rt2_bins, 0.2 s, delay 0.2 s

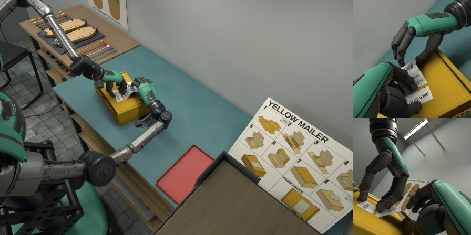R 543 94 110, -4 88 -47, -2 47 88, 18, tips 16 30 125, 21 62 125, 4 62 125, -12 63 122, -28 65 109. L 467 111 93, 6 0 -100, -100 -7 -6, 22, tips 14 -29 124, 22 -67 126, 4 -65 125, -12 -66 121, -28 -68 109. Base. Camera 242 -609 826, 40 50 -76, 84 -53 10

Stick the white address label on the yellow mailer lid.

0 128 128 128 128 128 128 212 128 128 127 128 128 128 128 128 128 128 128 128 128 128 128 128 128 128 128 128 128 179 128 129 128 128 129 128 128 128 128 128 128 128 128 128 128 128 128 128
